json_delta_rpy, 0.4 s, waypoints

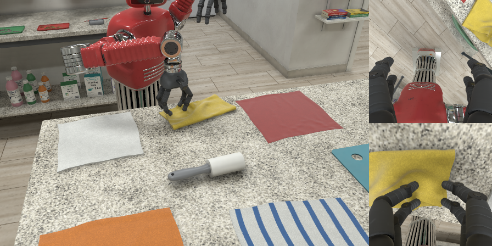R 516 -409 921, 0 0 -100, -49 -87 -1, 40, tips 18 -28 147, 18 28 147, -18 27 146, -18 -28 146. L 468 -57 1153, 0 0 -100, 0 -100 0, 126, tips 18 74 147, 18 -74 147, -18 -74 147, -18 74 147. Camera 1117 -1266 1549, -46 70 -55, 84 54 -2

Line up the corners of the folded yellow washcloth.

{"right": {"position": {"x": -1.2, "y": -1.9, "z": -21.6}, "rotation": {"roll": 0.0, "pitch": 0.1, "yaw": -6.7}, "thumb": {"thumb_x": 0.0, "thumb_y": 0.2, "thumb_z": 0.0}, "index": {"index_x": 0.0, "index_y": -0.2, "index_z": -0.4}, "middle": {"middle_x": 0.0, "middle_y": 0.4, "middle_z": 0.1}, "ring": {"ring_x": 0.0, "ring_y": -0.4, "ring_z": 0.1}}, "left": {"position": {"x": -0.2, "y": 0.1, "z": 0.1}, "rotation": {"roll": 0.0, "pitch": -0.1, "yaw": 0.0}}}
